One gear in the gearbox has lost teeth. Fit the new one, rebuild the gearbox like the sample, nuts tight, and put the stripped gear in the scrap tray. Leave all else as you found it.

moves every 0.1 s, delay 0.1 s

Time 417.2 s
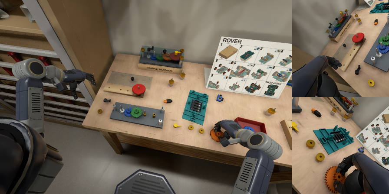C555 R588665310500600500495500600019t515531623i524565625m506565625r490540561l479540555e553631221 L425630352500600500439500421090t515506624i524401625m507401625r490460566l479461559e409619268 E512555

Rr500501497l500501498
Rt501513497i499492499l500501498
Rt501513496i499492498m500493498l500501498
Rt501514496r500501499
R501499498l500501499
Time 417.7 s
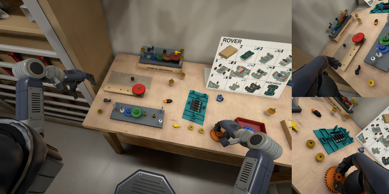C555 R588665310500600500495500600018t515531624i524564625m507564625r490541557l479541552e553631221 L425630352500600500439500421090t515506624i524401625m507401625r490460566l479461559e409619268 E512555

R501497498t501515495m499493497r499501499l500501499
R500494499i498492498r499501499
R500492499t502516495
R500492499i499491497r500501499
R500491499
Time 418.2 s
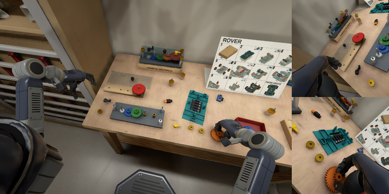C555 R588662310500600500495500600018t515531624i523565625m506564625r490542556l478542551e552632222 L425630352500600500439500421090t515506624i524401625m507401625r490460566l479461559e409619268 E512555

R500491499
R501491499
R501492499
R500494499
R500497499
